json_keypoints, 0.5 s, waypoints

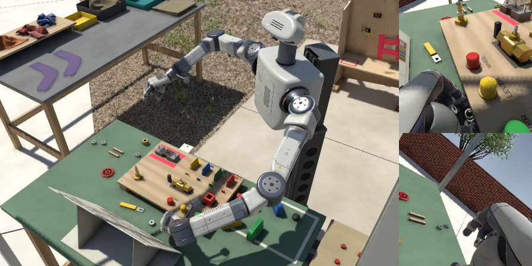R 587 -277 1007, 48 12 -87, 84 21 50, 28, tips 15 17 125, 15 77 126, 6 43 74, -10 40 66, -21 40 59. L 595 343 857, -38 -32 -87, -64 76 0, 13, tips 15 -27 125, 15 -66 125, 6 -43 74, -10 -40 66, -22 -39 60. Base. Camera 715 1161 2013, -19 -73 -65, -96 27 -3
{"right": {"points": [529.6, -291.0, 1111.2, 567.0, -281.6, 995.1, 607.7, -271.7, 1019.0], "thumb": [14.7, 16.9, 124.5], "index": [15.2, 76.8, 125.8], "middle": [5.9, 43.4, 74.4], "ring": [-9.9, 40.1, 66.0], "little": [-21.2, 39.6, 59.1]}, "left": {"points": [640.8, 381.6, 961.6, 584.7, 355.6, 857.4, 606.0, 330.3, 857.5], "thumb": [14.8, -26.8, 124.5], "index": [15.1, -66.2, 125.3], "middle": [6.4, -43.4, 74.1], "ring": [-9.9, -40.2, 66.0], "little": [-21.6, -38.9, 59.7]}, "base": [0.0, 0.0, 0.000]}

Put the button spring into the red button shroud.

{"right": {"points": [530.3, -290.5, 1110.9, 567.6, -281.1, 994.8, 608.4, -271.2, 1018.7], "thumb": [14.7, 17.1, 124.5], "index": [15.2, 76.3, 125.8], "middle": [5.8, 43.6, 73.8], "ring": [-10.0, 40.1, 65.2], "little": [-21.8, 39.6, 58.7]}, "left": {"points": [643.1, 380.8, 960.5, 589.2, 351.4, 856.8, 603.5, 334.0, 856.7], "thumb": [14.8, -34.9, 124.6], "index": [15.1, -59.2, 125.4], "middle": [6.3, -43.4, 74.2], "ring": [-10.0, -40.1, 65.9], "little": [-21.3, -38.6, 59.3]}, "base": [-0.4, 0.4, 0.000]}
